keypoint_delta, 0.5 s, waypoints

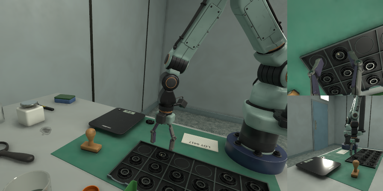R 78 294 453, 0 100 0, 84 0 -55, 54. Camera 338, 2 30 95, 100 -6 0

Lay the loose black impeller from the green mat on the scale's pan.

R483466640537500530465501472
